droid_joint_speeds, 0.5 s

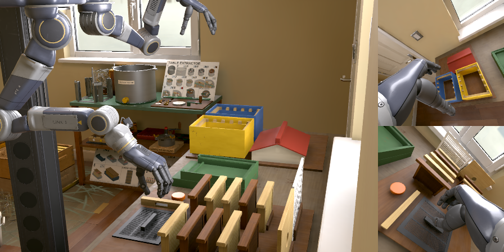R joints -21 -29 31 116 15 -50 0, 352 -285 98, 7 -1 -100, 99 -11 7, 30, tips 15 25 125, 21 70 126, 4 69 126, -13 69 121, -28 72 109. L joints 61 74 -34 110 65 -115 22, 431 331 472, 0 0 -100, -100 0 0, 96, tips 15 12 123, 21 -106 124, 4 -106 125, -13 -107 122, -28 -104 102. Torso joints 727. Base. Camera 558 -1379 605, -9 95 -28, 100 9 -2

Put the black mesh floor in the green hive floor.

[0.19, -0.03, -0.10, -0.32, -0.14, 0.37, 0.18, 0.69, 0.000, 0.000, 0.000, 0.000, 0.000, 0.000, 0.000, 0.000, 0.000, 0.000, 0.000, 0.000, 0.000, 0.000, 0.000, 0.00, 0.00, 0.00, 0.00, 0.00, 0.00, 0.00, 0.00, 0.000, 0.000, 0.000, 0.000, 0.000, 0.000, 0.000, 0.000, 0.000, 0.000, 0.000, 0.000, 0.000, 0.000, 0.000, 0.000, 0.000, 0.000, 0.000]
